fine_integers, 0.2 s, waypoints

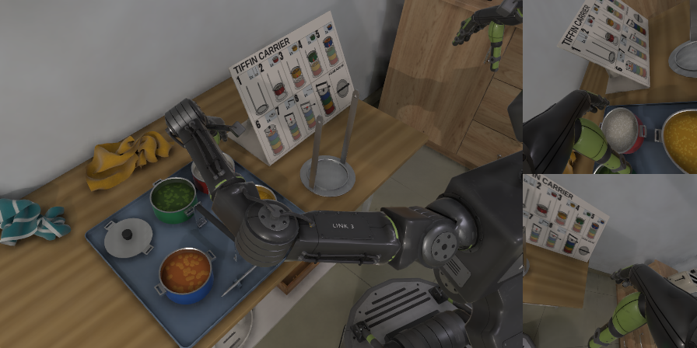R 341 -117 352, 0 0 -100, 100 0 0, 96, tips 15 -12 123, 21 106 124, 4 106 125, -13 107 122, -28 104 102. L 477 488 152, -1 0 -100, -81 58 1, 96, tips 15 12 123, 21 -106 124, 4 -106 125, -13 -107 122, -28 -104 102. Base. Camera -247 676 900, 61 -26 -75, -40 -91 -1
34102,-11678,35153,22216,22205,84,9600,1497,-1197,12309,2111,10566,12423,396,10620,12530,-1254,10670,12162,-2815,10437,10222,47673,48783,15163,14302,-27909,-111,9600,1502,1202,12307,2111,-10568,12423,401,-10623,12529,-1255,-10689,12155,-2815,-10439,10221,0,0,0

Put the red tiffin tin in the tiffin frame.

33979,-11902,35097,22215,22211,-9,9600,1493,-1193,12310,2112,10562,12425,393,10616,12531,-1256,10666,12164,-2816,10434,10224,50364,48931,11919,12088,-28993,5,9600,1500,1196,12309,2112,-10565,12424,401,-10618,12530,-1257,-10691,12154,-2817,-10436,10223,1,6,-3
